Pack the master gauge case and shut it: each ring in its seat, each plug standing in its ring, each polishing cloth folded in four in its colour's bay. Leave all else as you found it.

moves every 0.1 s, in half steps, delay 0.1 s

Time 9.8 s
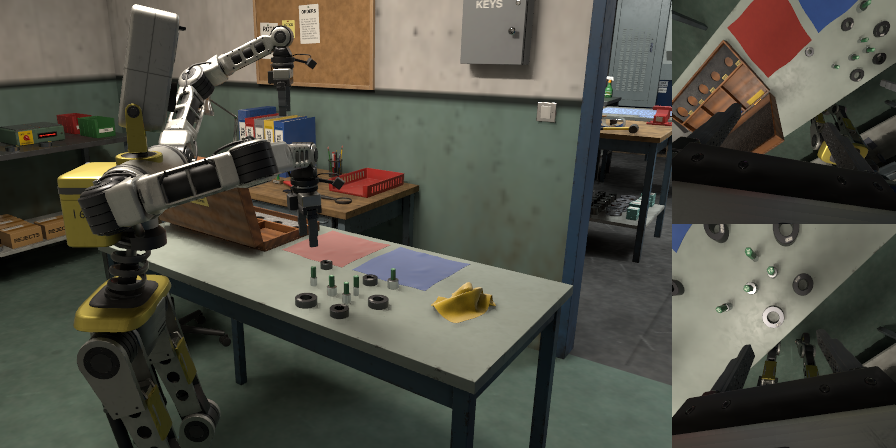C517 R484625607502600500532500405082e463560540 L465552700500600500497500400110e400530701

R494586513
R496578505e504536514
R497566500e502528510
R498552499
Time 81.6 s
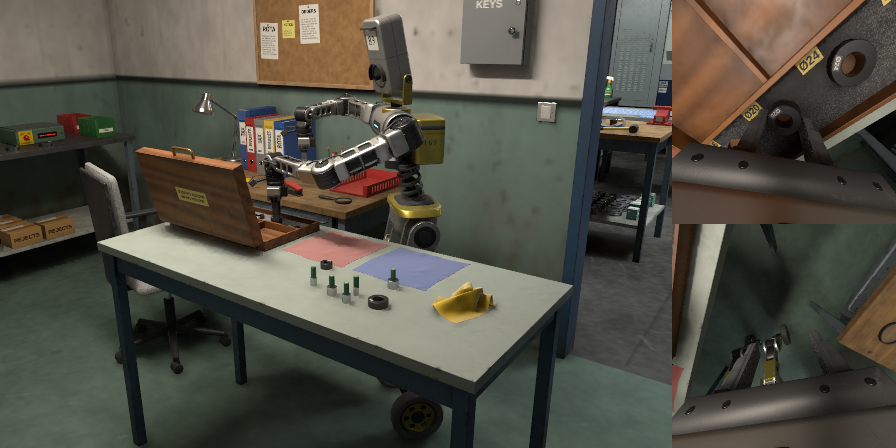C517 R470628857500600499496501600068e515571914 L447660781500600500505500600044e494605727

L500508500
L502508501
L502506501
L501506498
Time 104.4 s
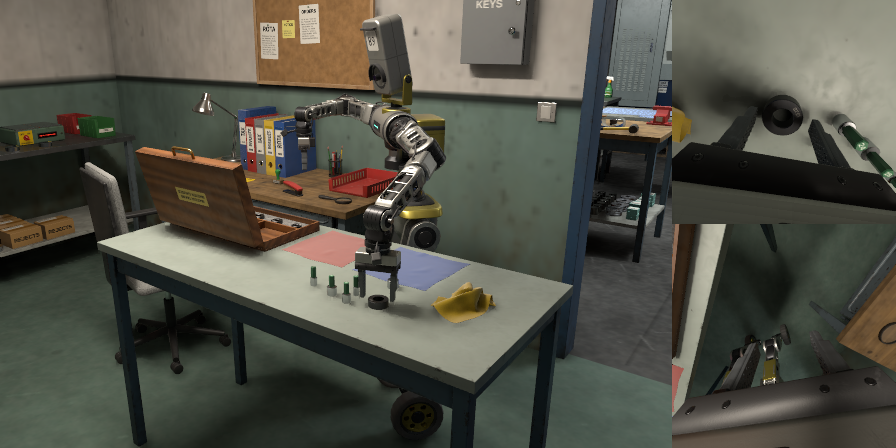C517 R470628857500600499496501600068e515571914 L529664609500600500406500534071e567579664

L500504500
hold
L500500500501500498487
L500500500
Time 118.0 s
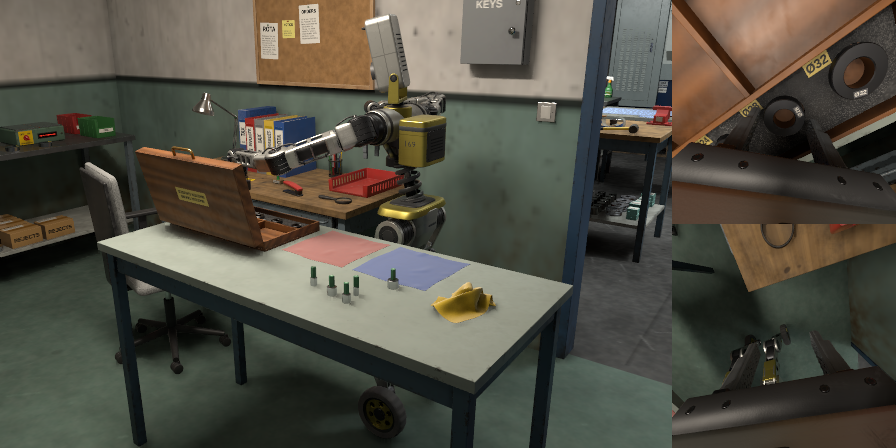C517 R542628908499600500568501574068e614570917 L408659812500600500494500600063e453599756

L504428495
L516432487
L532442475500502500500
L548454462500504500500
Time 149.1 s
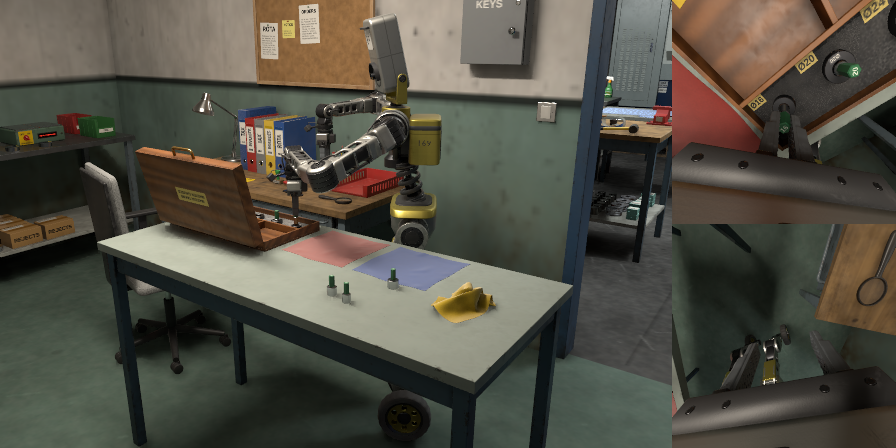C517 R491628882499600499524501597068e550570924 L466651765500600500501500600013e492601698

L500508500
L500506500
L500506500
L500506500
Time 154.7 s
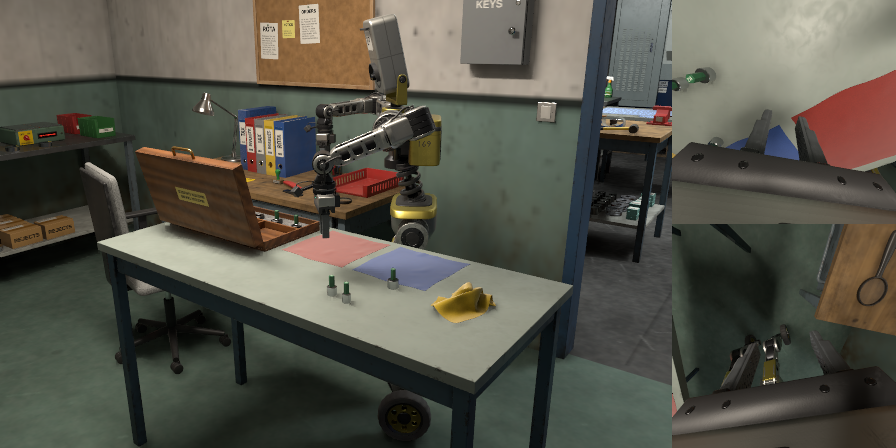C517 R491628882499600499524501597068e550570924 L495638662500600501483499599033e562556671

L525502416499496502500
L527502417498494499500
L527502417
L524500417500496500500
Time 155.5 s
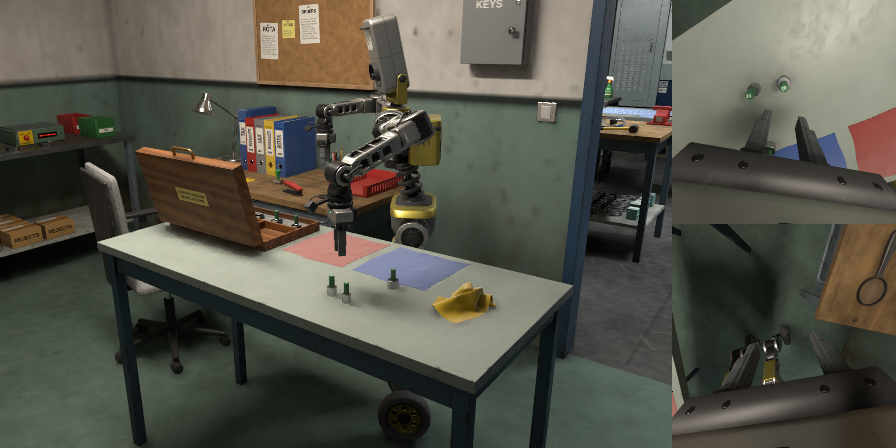C517 R491628882499600499524501597068e550571924 L506638626500600501477499597033e557562669

L514526444
L506536466499498502500
L500538487500498500500
L500528497
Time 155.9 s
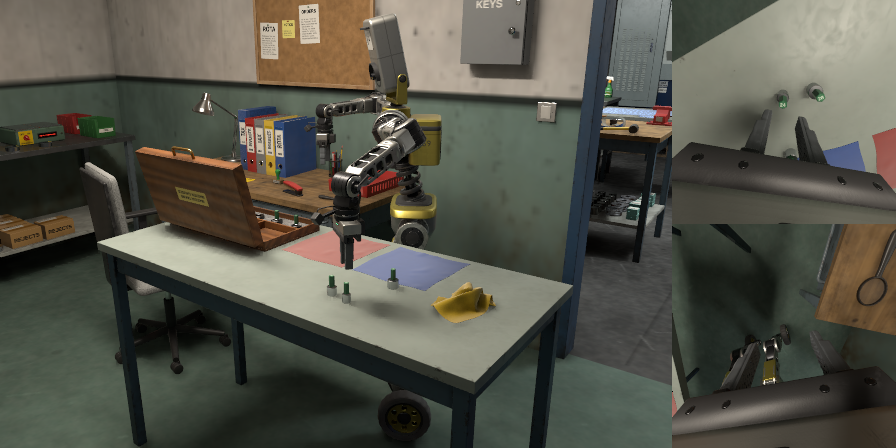C517 R491628882499600499524501597068e550571924 L509644615500600501475499597033e552567668

hold
hold
hold
L499508502498492499500
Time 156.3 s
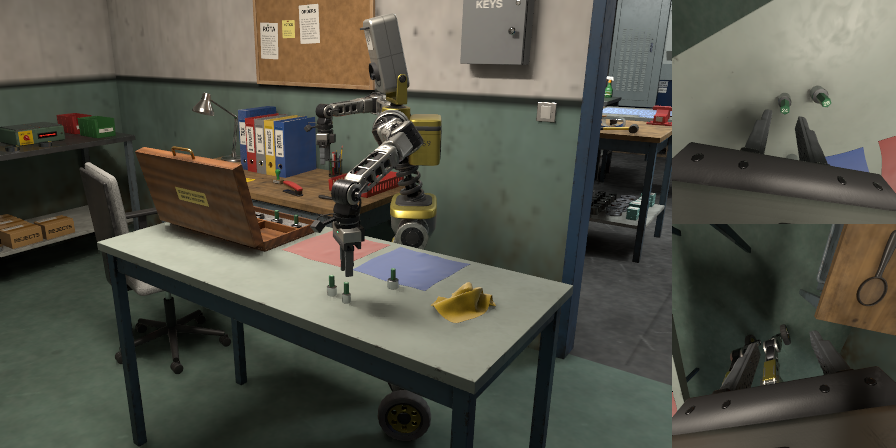C517 R491628882499600499524501597068e550570924 L509647615500600501475499597033e551567668

L497518503498486499500
L497528503500480500500
L497534503499476502500
L497538503497482500500
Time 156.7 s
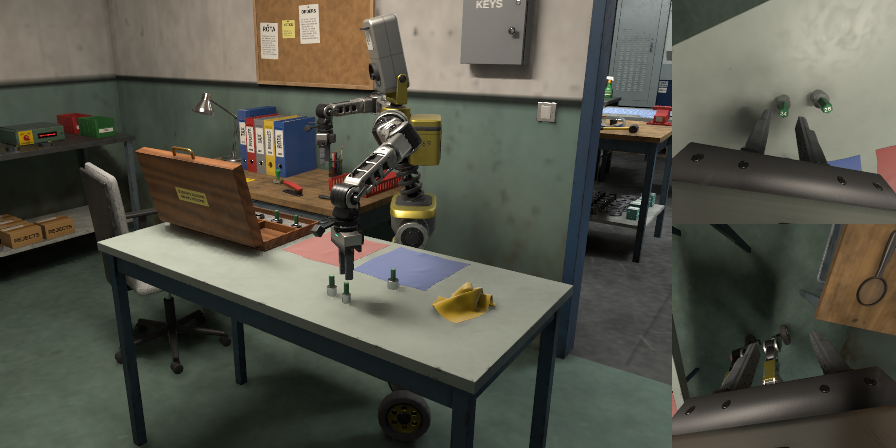C517 R491628882499600499524501597068e550570924 L508651615500600500463500593033e549568667

L496540505500490500500
L499532502500496500500
L500520500
L501510498
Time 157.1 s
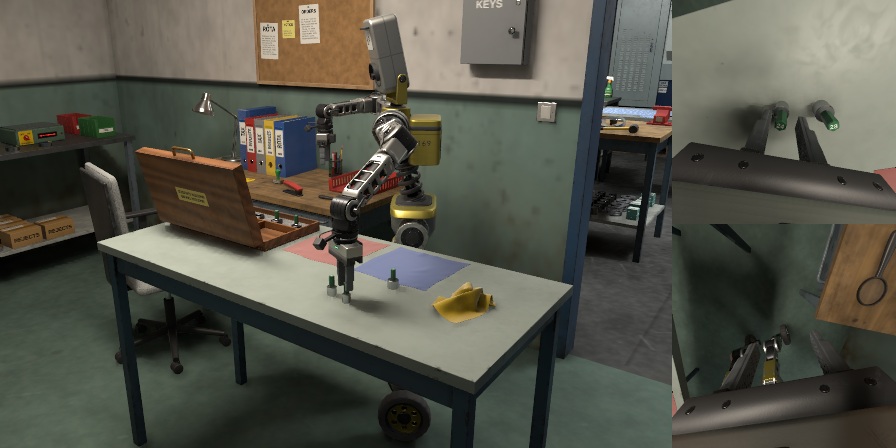C517 R491628882499600499524501597068e550570924 L508659616500600499457501590033e546571667

hold
hold
L500498500500500500487
hold
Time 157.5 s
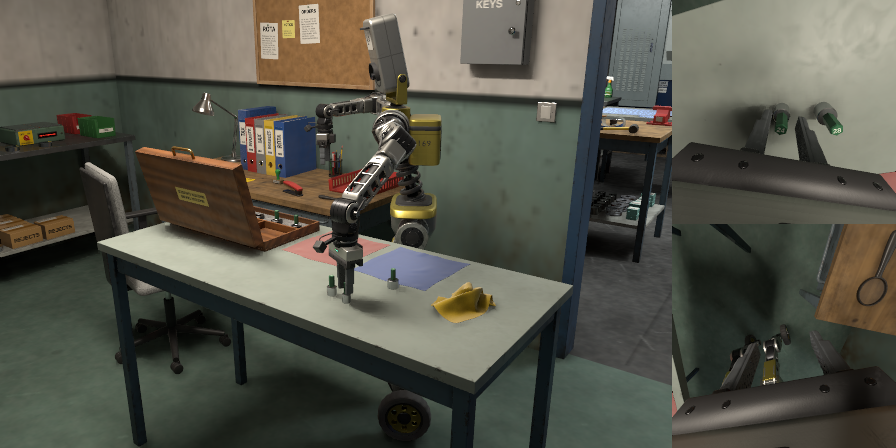C517 R491628882499600499524501597068e550570924 L508660616500600499457501590032e546571667

L500500500
hold
L500500500500500500494
hold
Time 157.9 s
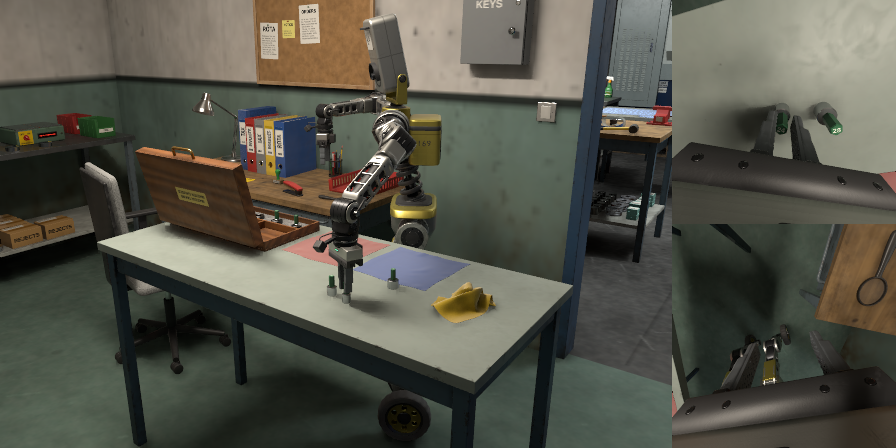C517 R491628882499600499524501597068e550570924 L508659616500600499457501590014e546571667

L500500500500500500486
hold
hold
hold
L501480498
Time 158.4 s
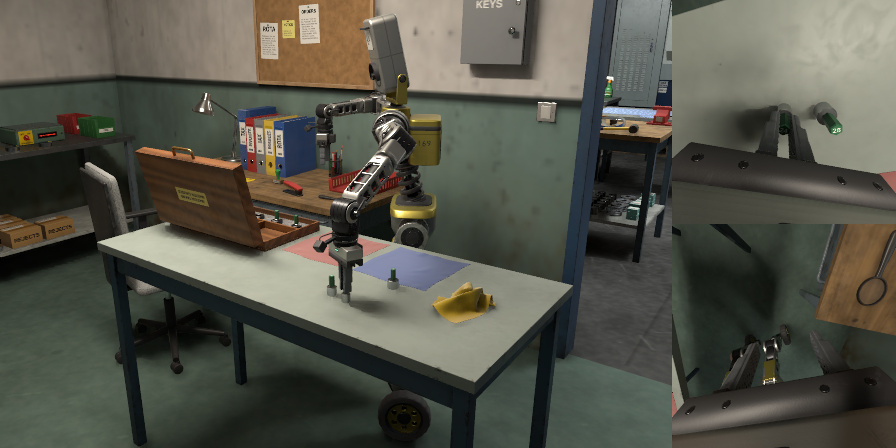C517 R491628882499600499524501597068e550570924 L508659616500600499457501590013e546571667

L504456498
L506434500
L500424503
L494420516
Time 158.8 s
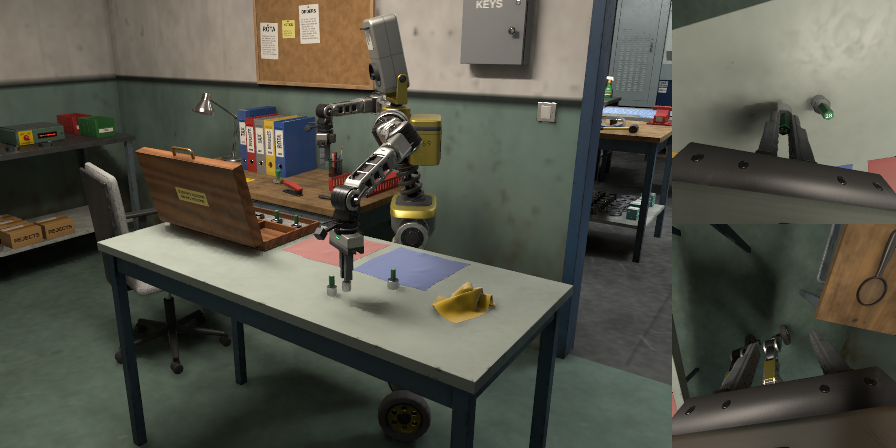C517 R491628882499600500524501597068e550570924 L508646616500600499457501590013e552566668

L489426531500504500500
L484450555500506500500
L477478575501506498500
L475492587503508500500
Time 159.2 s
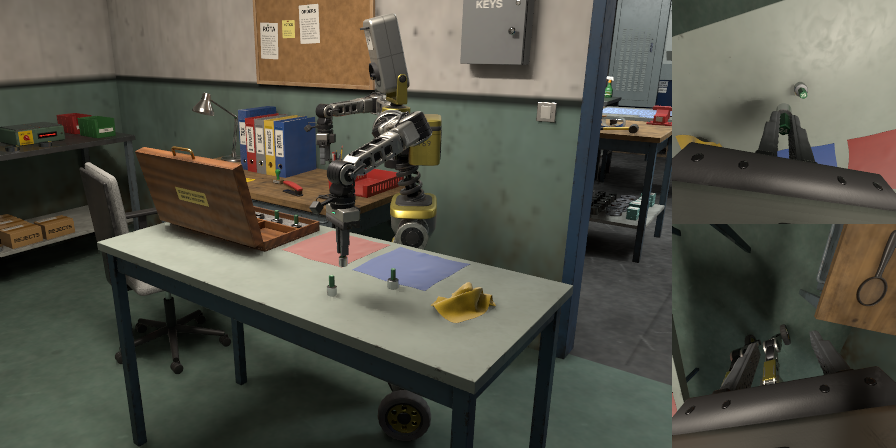C517 R491628882499600500524501597068e550570924 L506636625500600499459501591013e558560669

L476496593502508501500
L478496592502508501500e520488507
L480496591503508500500e515494505
L480496588503508500500
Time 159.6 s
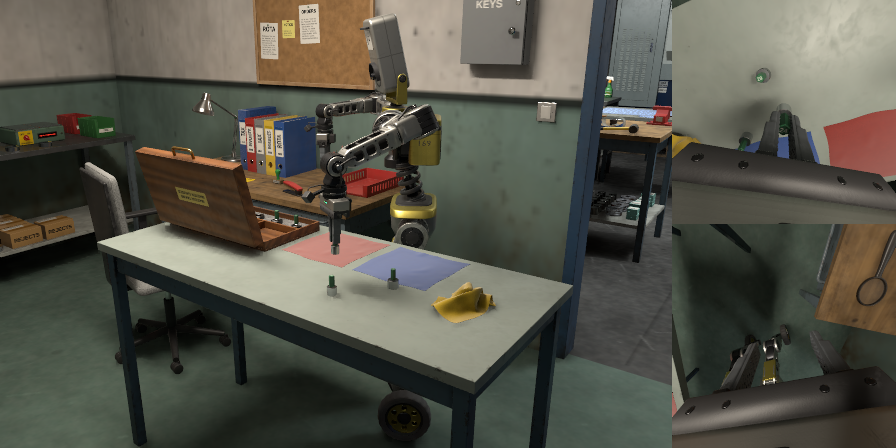C517 R491628882499600500524501597068e550570924 L500634647500600499466501594013e563556672

L480498588500508500500
L480496588500508500500
L479496585502508501500
L478498584503508500500
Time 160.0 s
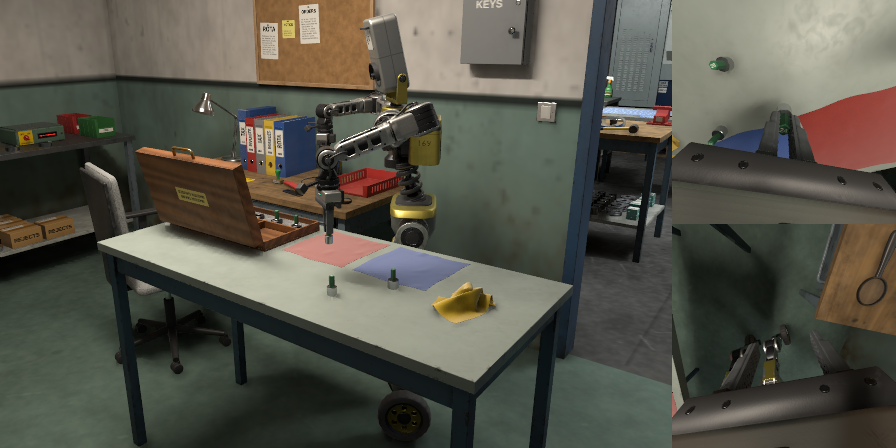C517 R491628882499600500524501597068e550570924 L495634666500600499472501596013e563554672

L475498587501508498500
L474498588500508500500
L474496588502508501500
L475494587502508501500
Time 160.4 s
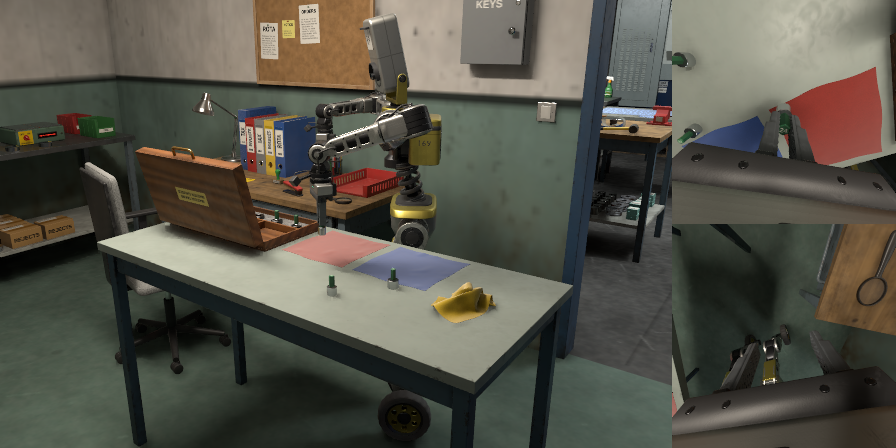C517 R491628882499600500524501597068e550570924 L490633686500600499477500597013e557556670

L475496587500508500500
L475498584501508498500
L473500583501508498500
L472500581500508500500
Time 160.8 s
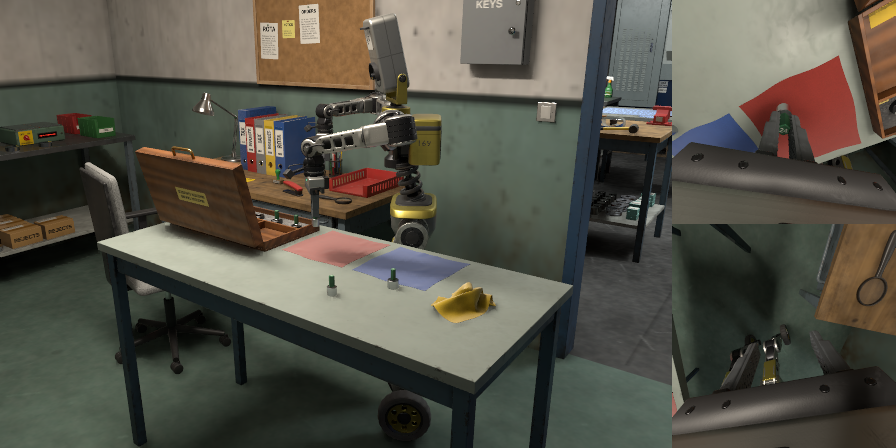C517 R491628882499600500524501597068e550570924 L484633704501600500483500599013e544564668

L471500583502508501500
L469500585502508501500
L465498583500508500500
L456500581500506500500e404568531
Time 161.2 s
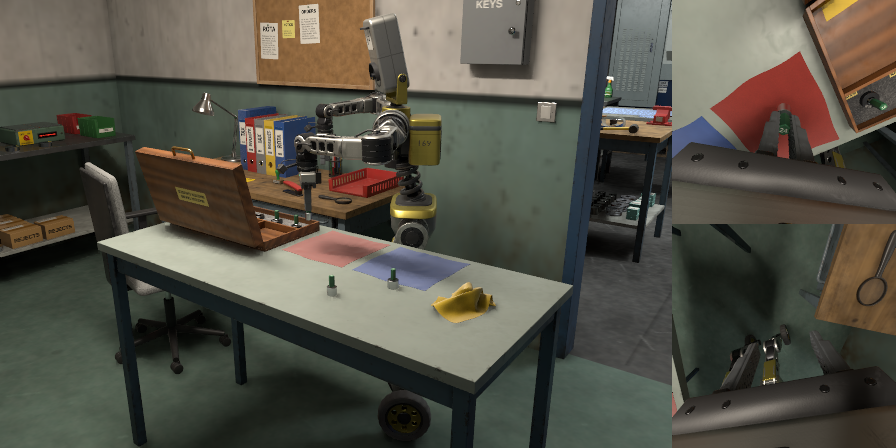C517 R491628882499600500524501597068e550570924 L477633723500600500489500599013e526578670

L449504577500506500500e405558542
L445502576502508501500
L446500578502506501500
L452500577500506500500
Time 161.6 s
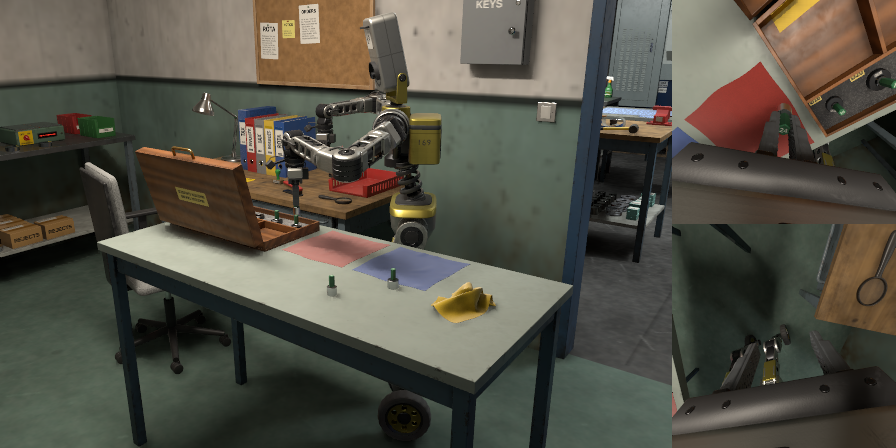C517 R491628882499600500524501597068e550570924 L465633740500600500494500600013e506590681

L455502577500506500500
L452500577500506500500
L449496577502508501500e436500569
L449494575502508501500e441484565
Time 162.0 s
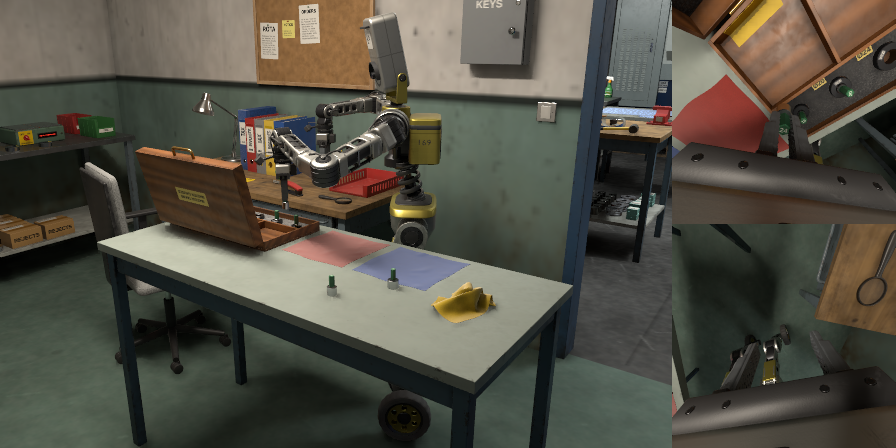C517 R491628882499600500524501597068e550570924 L454633757501600500499500600013e490594696

L449494575502506501500e448488569
L450496573499506502500
L449498572499506502500
L446500575502506501500
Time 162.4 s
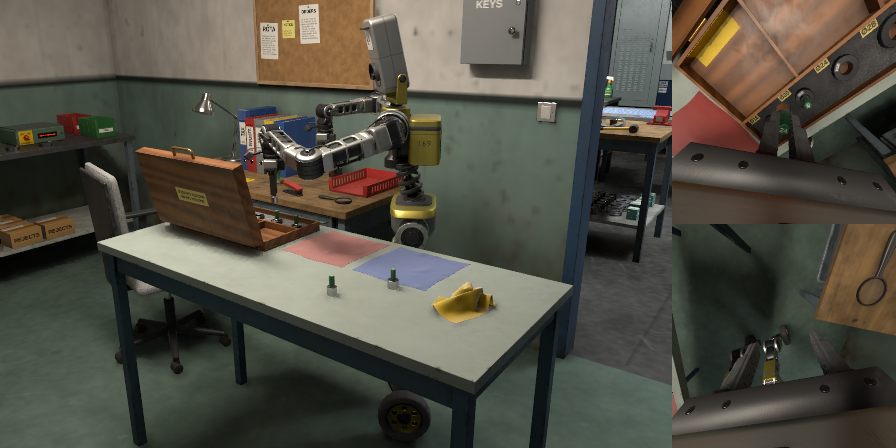C517 R491628882499600500524501597068e550570924 L443632773501600499504501600013e480592713

L446502575502506501500
L447500576502506501500
L450502573502506501500
L459510563502506501500
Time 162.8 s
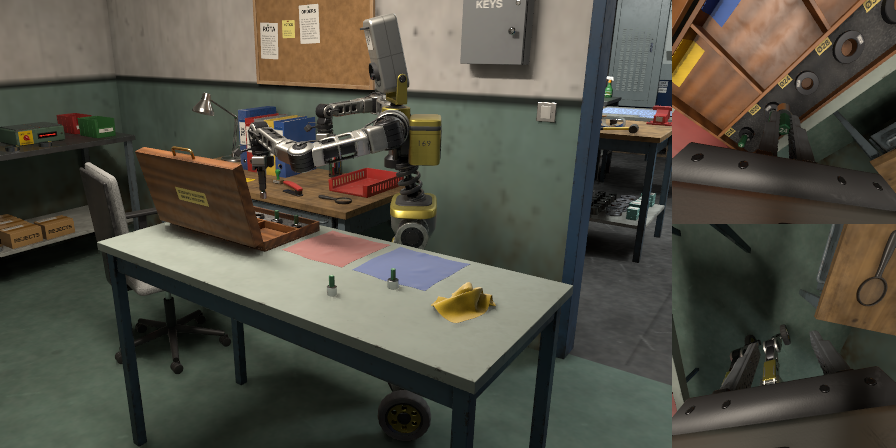C517 R491628882499600500524501597068e550570924 L431633790501600500509500600013e474590733

L469520548500506503500
L482528527
L492532509
L497522500
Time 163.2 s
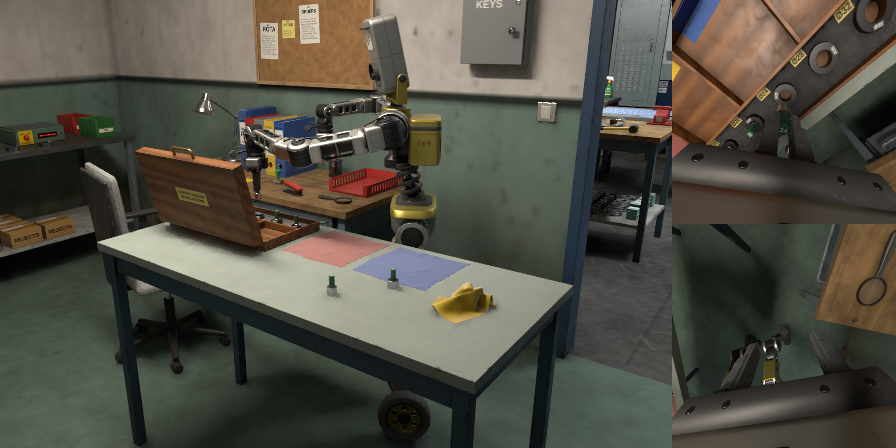C517 R491628882499600500524501597068e550570924 L427638796500600500511500599013e474591741

hold
hold
L497526500
L496552502
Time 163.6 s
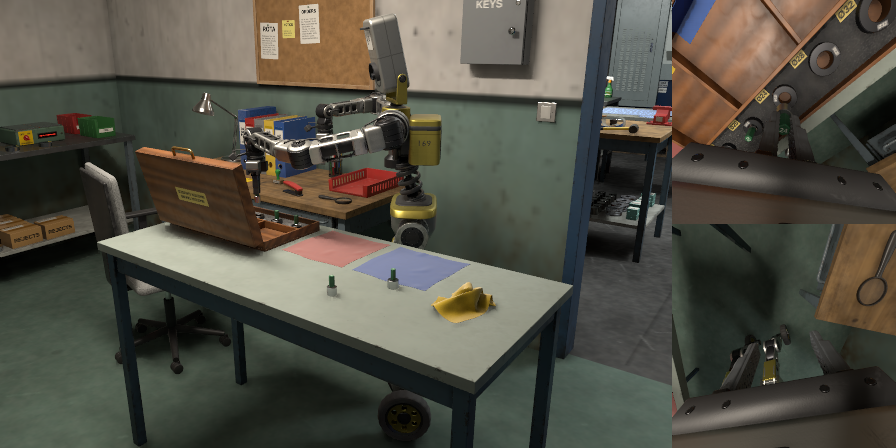C517 R491628882499600499524501597068e550570924 L427641796499600500511500599013e474592742

L497560500
L498552499
L501532498500500500500
hold
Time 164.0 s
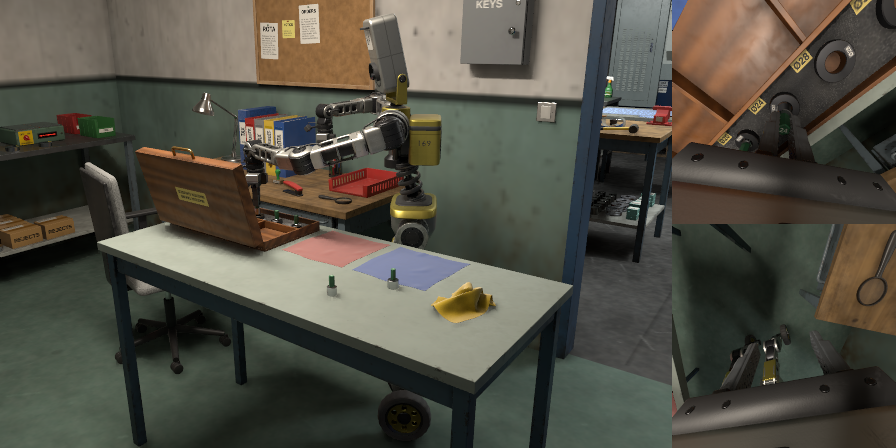C517 R491628882499600499524501597068e550570924 L426652796500600500511500599013e475597743

hold
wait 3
L500500503
hold
hold
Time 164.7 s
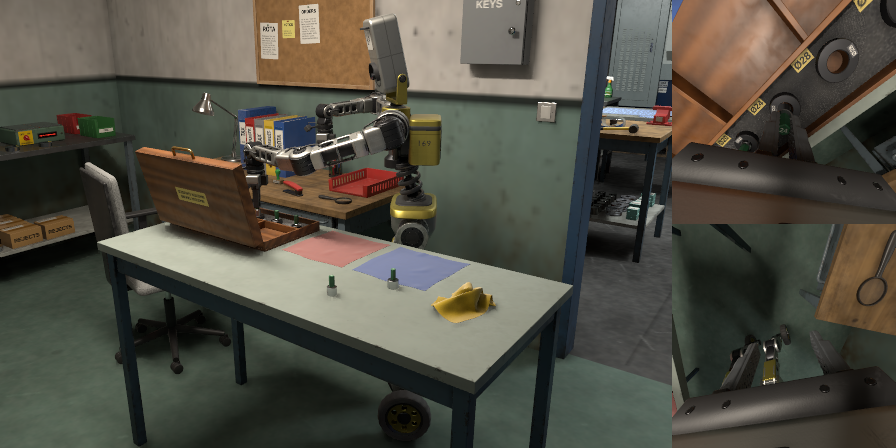C517 R491628882499600499524501597068e550570924 L426652797500600500511500599013e475597743

L500502500
L500504500
L502506501
L500508500
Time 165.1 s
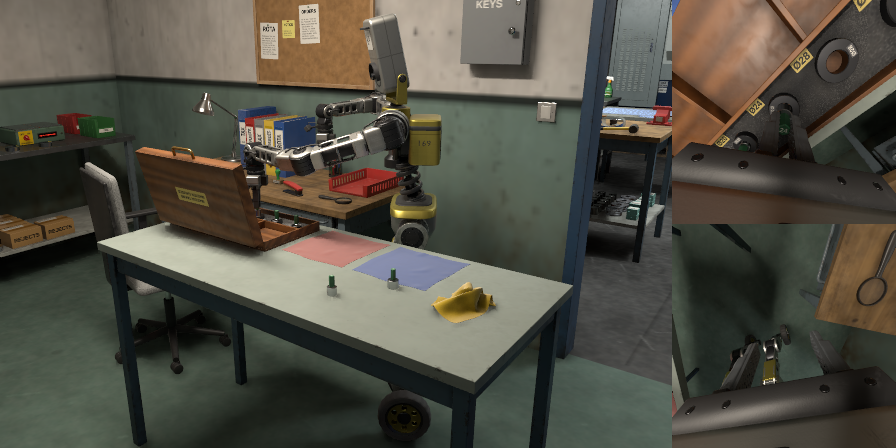C517 R491628882499600499524501597068e550570924 L426653797500600500511500599013e475598743

L500510500
L500508500
L500508500
L500510500
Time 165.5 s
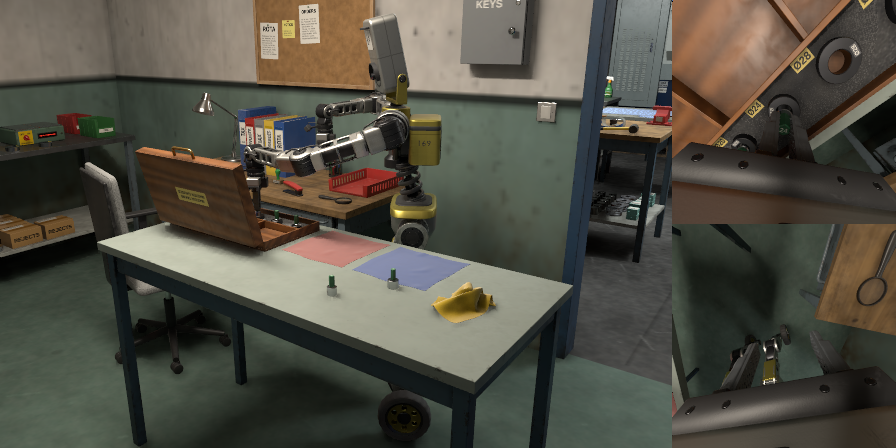C517 R491628882499600499524501597068e550570924 L426655797500600500511500599013e476598744

L500510500
L500508500
L500508500
L500508500
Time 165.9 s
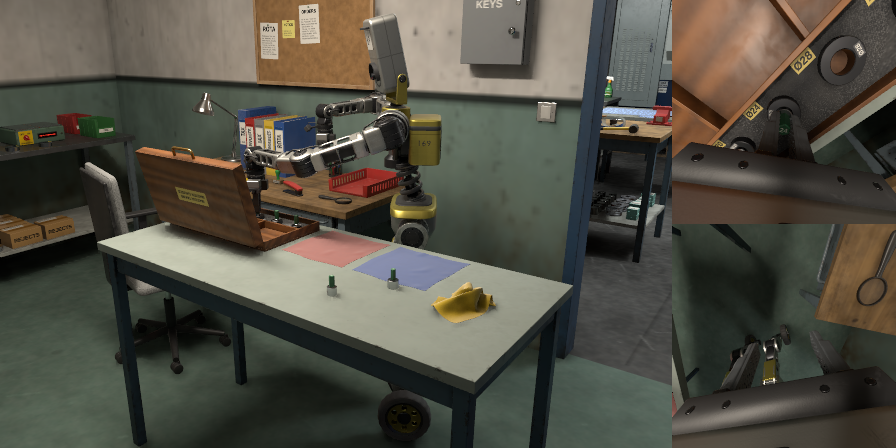C517 R491628882499600499524501597068e550570924 L426657797500600500511500599013e476599744

L500506500
hold
hold
L500500500
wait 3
L500500500500500500520
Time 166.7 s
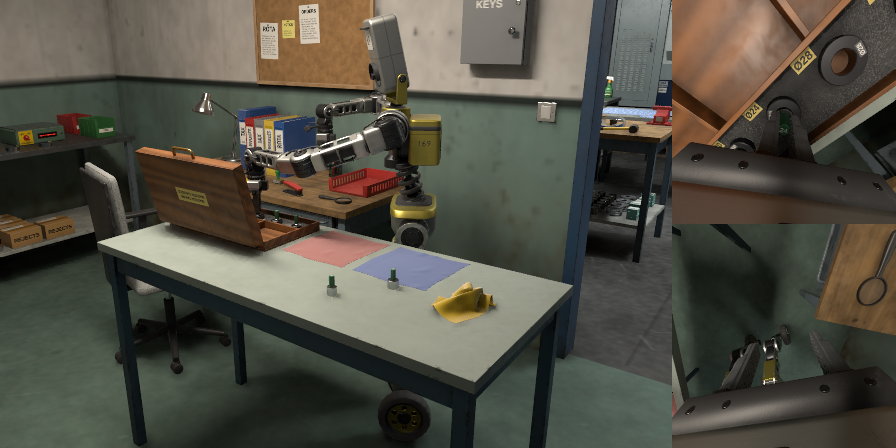C517 R491628882499600499524501597068e550571924 L426657797500600500511500599013e476600744

hold
hold
hold
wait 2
L500494500
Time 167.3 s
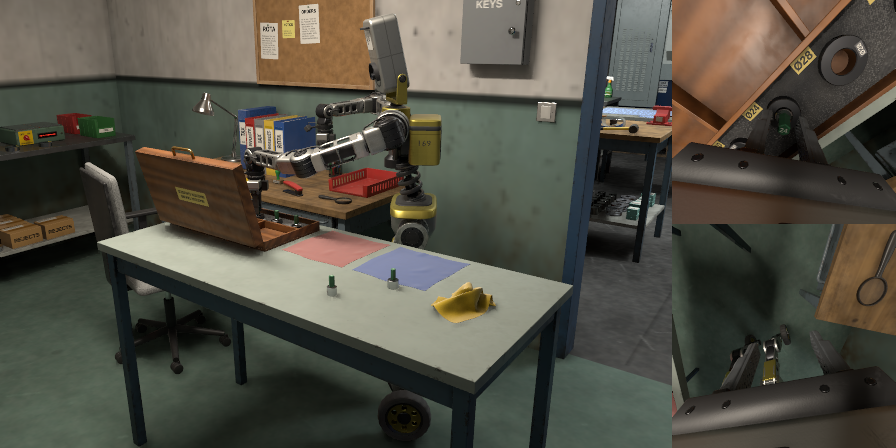C517 R491628882499600499524501597068e550570924 L426657797500600500511500599033e476600744

L500476500
L498456499
L501436498
L509428492500498500500
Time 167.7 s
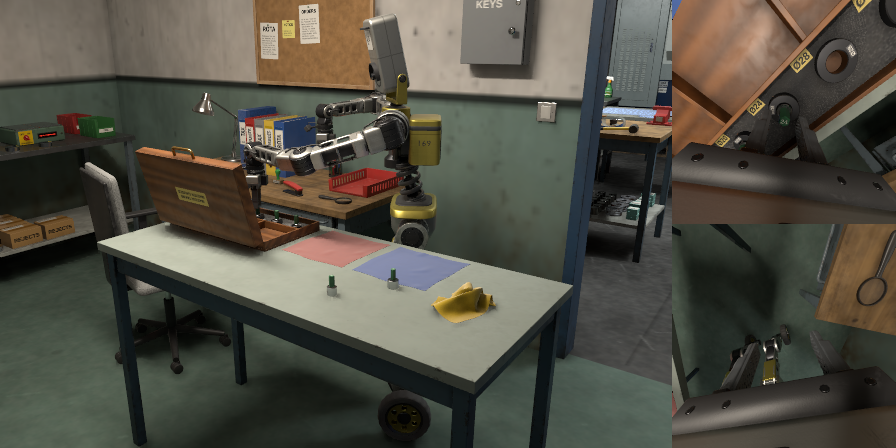C517 R491628882499600499524501597068e550570924 L426651797500600500511500599033e475598743

L522434471500494500500
L533452449501490498500
L541476435501488498500
L546494429498488499500e518508415
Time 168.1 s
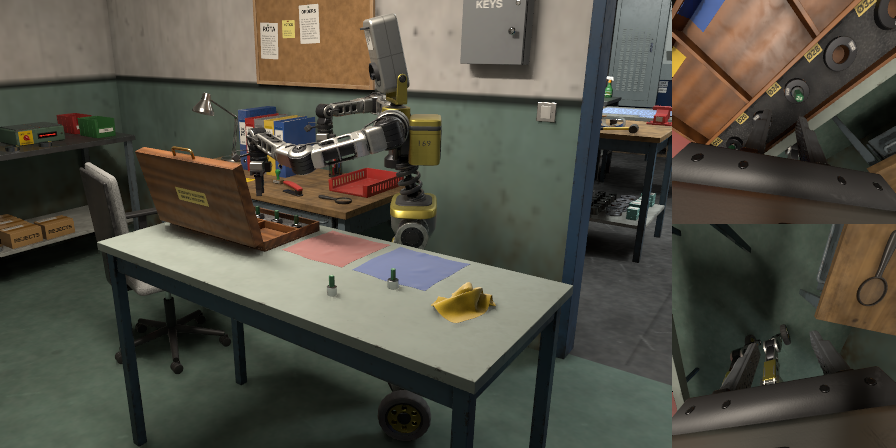C517 R491628882499600499524501597068e550570924 L433638787499600501505499600033e476595729

L550504427498486499500
L551506428500486497500
L554506428500486497500
L554502428501486498500
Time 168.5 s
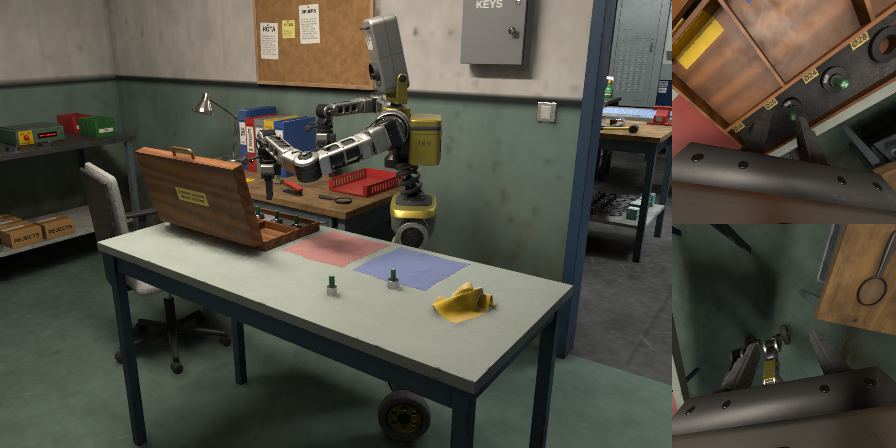C517 R491628882499600499524501597068e550570924 L444638771500600500494500600033e482597711

L554500425500486500500
L553500424498486499500
L551504425500488497500
L550504427500488497500
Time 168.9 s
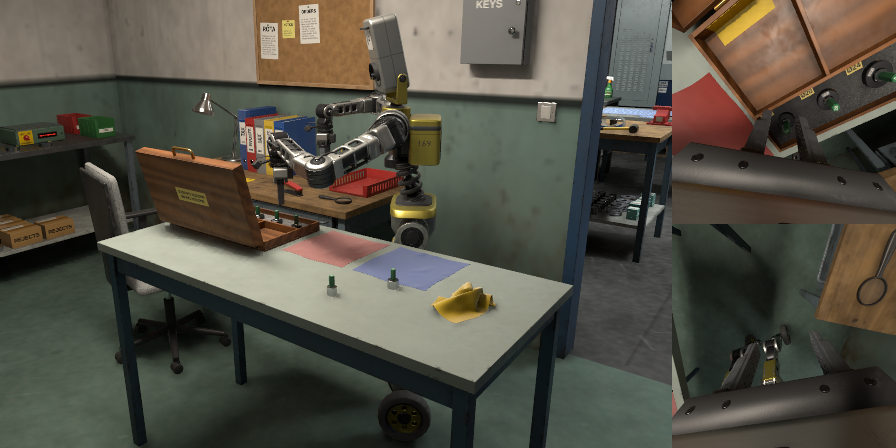C517 R491628882499600499524501597068e550570924 L456638755499600500484500599033e493597694

L551502428498486499500
L551500428500486500500
L550498427501486498500
L550498427501486498500
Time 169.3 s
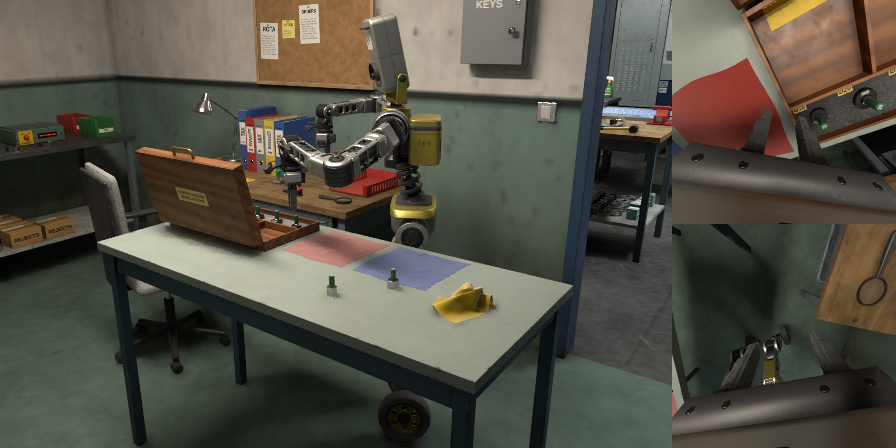C517 R491628882499600499524501597068e550570924 L467638739500600500474500597033e508591680

L553500427500488500500
L551500425498488499500
L543498423498486499500
L535498422500486500500
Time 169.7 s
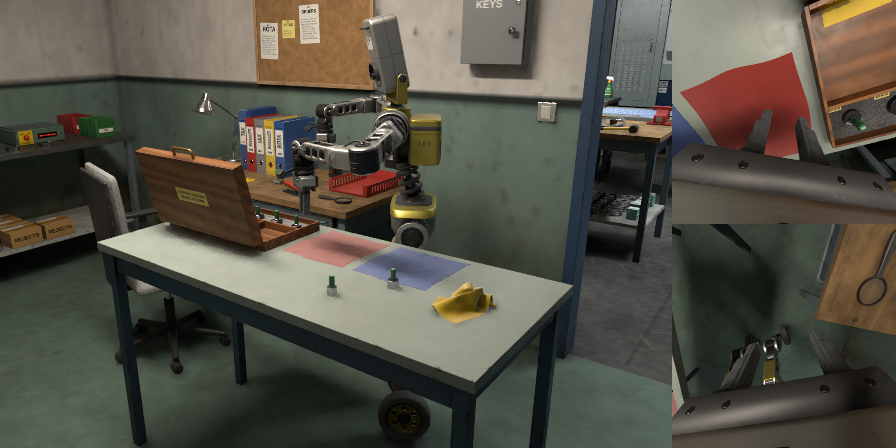C517 R491628882499600499524501597068e550570924 L478638722500600500464500593033e527578670

L528500419501486498500
L522500416501486498500e571444495
L518500412498486499500e564454500
L515500412500486500500e556460503
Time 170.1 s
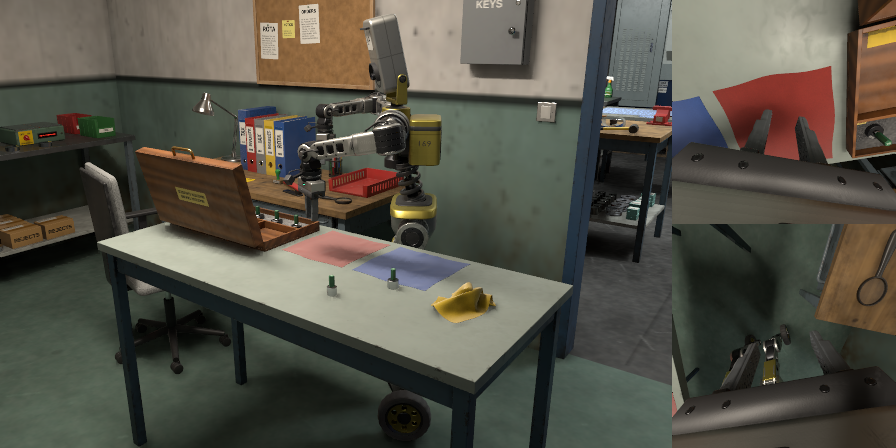C517 R491628882499600499524501597068e550571924 L483638704500600500454500589033e543565668

L517500417500486500500
L517502417500486500500
L516502414498486499500
L515500415497486500500
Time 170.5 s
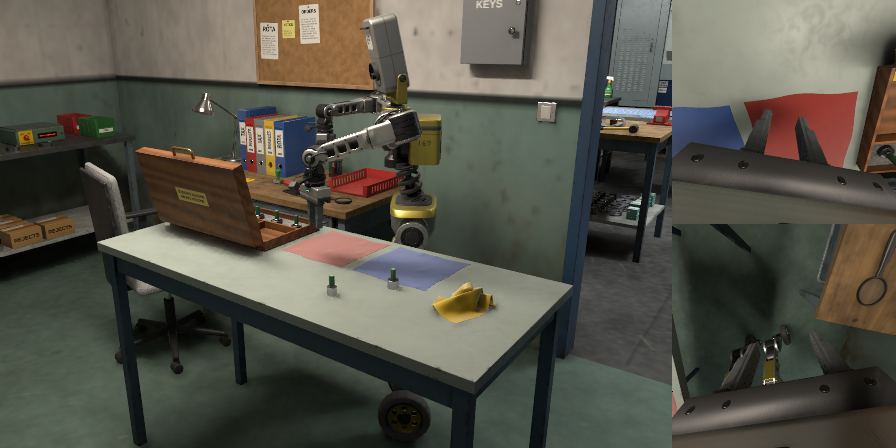C517 R491628882499600499524501597068e550570924 L487638685500600501445500584033e553558669

L517500419499486502500
L520500419500486500500
L521498415500486500500
L519498414500486500500
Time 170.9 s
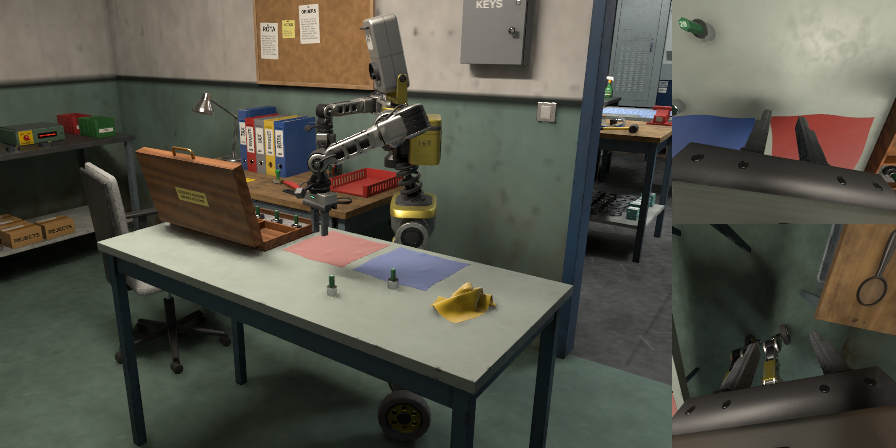C517 R491628882499600499524501597068e550570924 L491638667500600501436499577033e558555671

L516500411498486499500
L516502411498486499500
L518504412500486500500
L520504412500486500500
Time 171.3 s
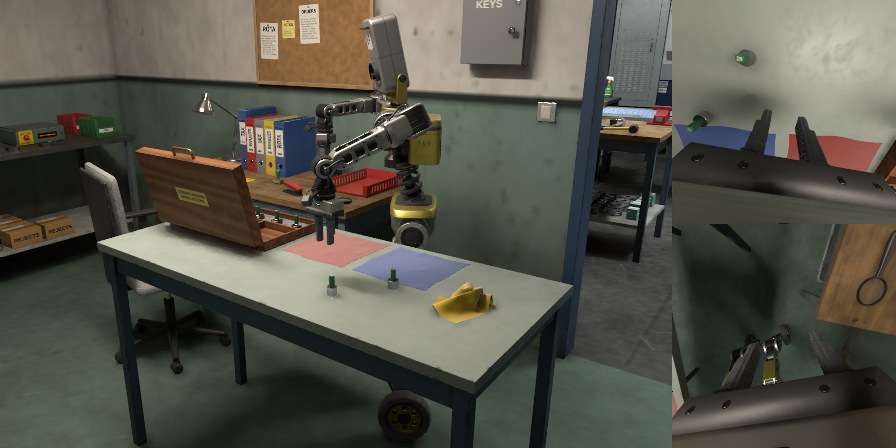C517 R491628882499600499524501597068e550570924 L495638647500600501428499570033e557556670

L519504411498486499500
L515510418497488500500
L513524440499490502500
L511534459
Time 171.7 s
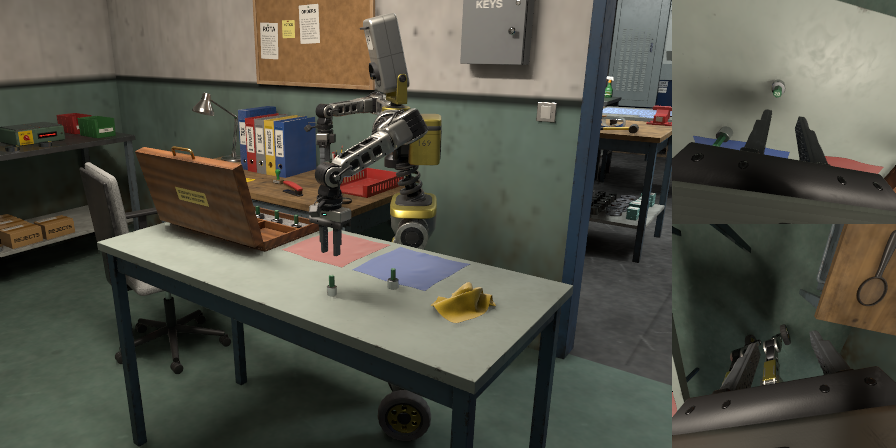C517 R491628882499600499524501597068e550570924 L498640631500600500423500564033e555559669

L507538480498498499500
L502530494
L500516500
hold
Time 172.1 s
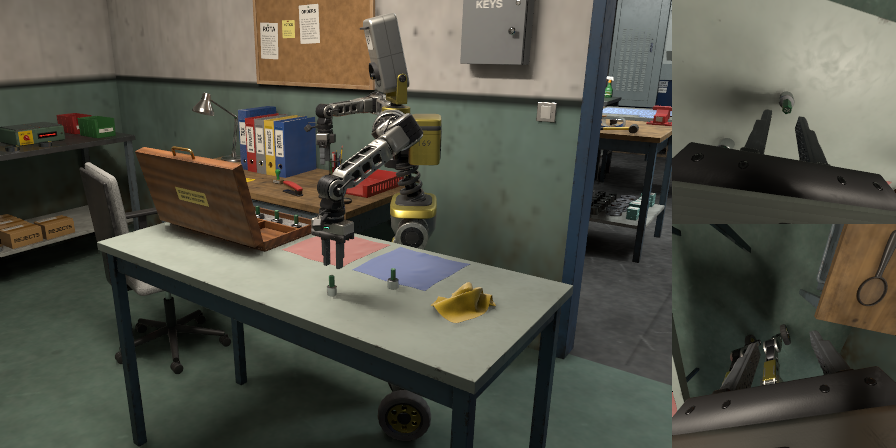C517 R491628882499600499524501597068e550570924 L500647627500600500422500562033e551562668

hold
L499508502500496500500
L496520502500494500500
L494530500500494500500
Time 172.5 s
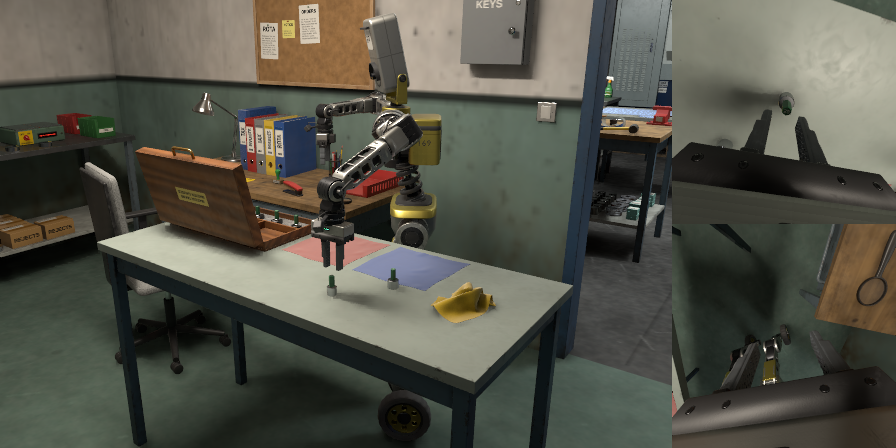C517 R491628882499600499524501597068e550570924 L499649628500600500420500560033e550563668

L493534499499492502500
L494538500
L498536499
L498526499
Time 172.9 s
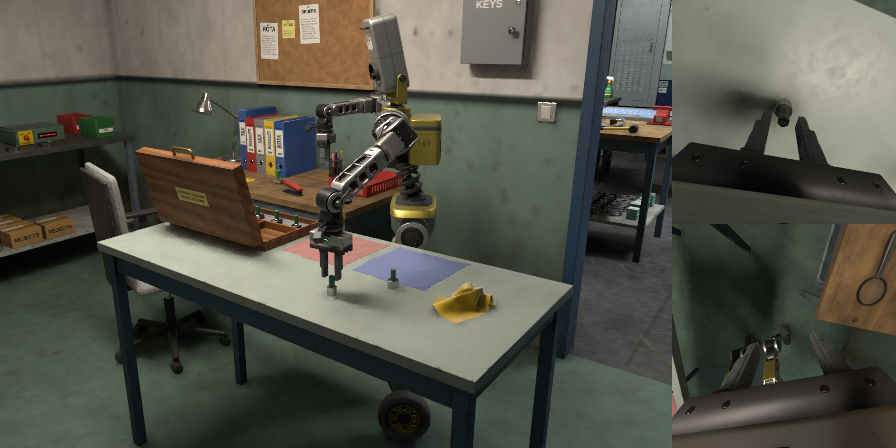C517 R491628882499600499524501597068e550570924 L498657627500600500418500558033e546566668

L500516500
hold
L502502501
L500500500500500500487
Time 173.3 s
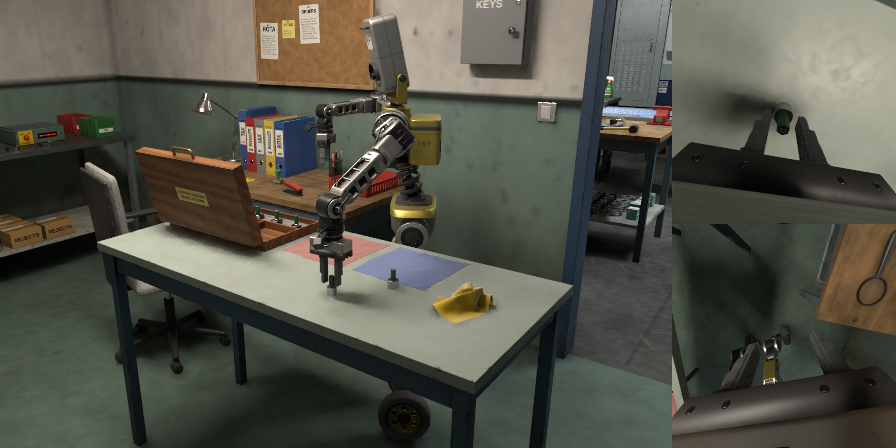C517 R491628882499600499524501597068e550570924 L498659628500600500418500558033e546567668

L501500498
hold
L500500500
L500500500500500500494
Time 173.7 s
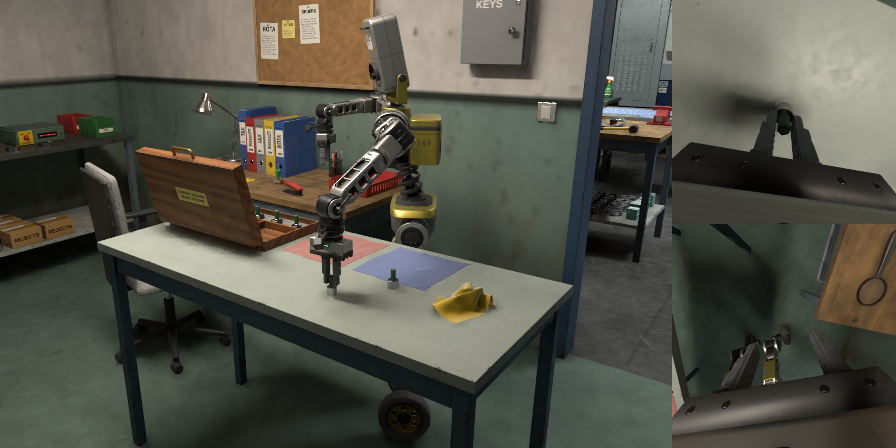C517 R491628882499600499524501597068e550570924 L498660627500600500418500557020e546567668

hold
L500500500500500500493
L500500500500500500493
L500500500500500500493
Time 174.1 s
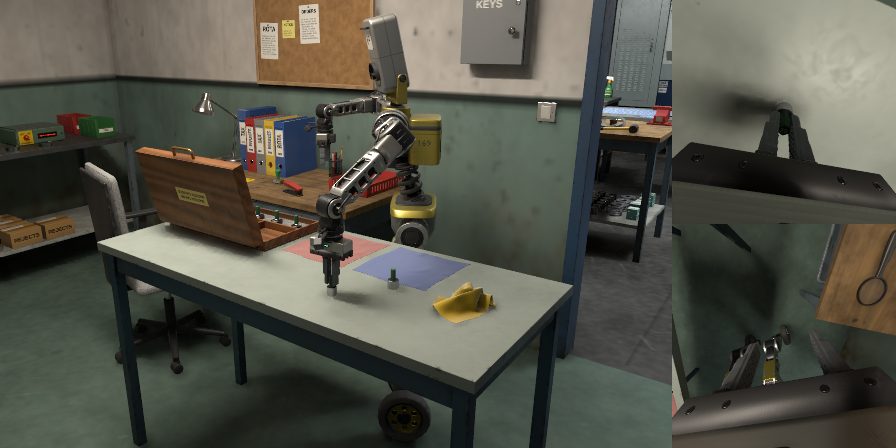C517 R491628882499600499524501597068e550570924 L498660627500600500418500557013e546567668

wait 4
L502478501
L502456501
L500436503
L498426506e530482505
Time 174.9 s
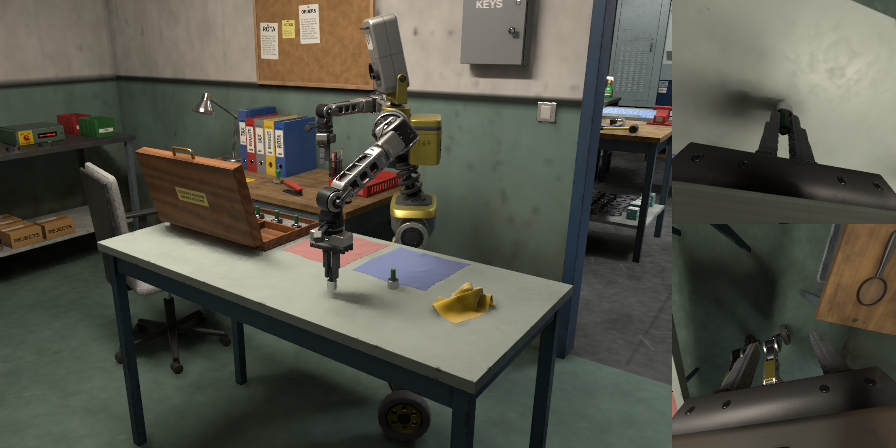C517 R491628882499600499524501597068e550570924 L499653628500600500418500558013e548565668

L496420517503502500500
L491424532503504500500
L480446551500508500500
L468472568500510500500
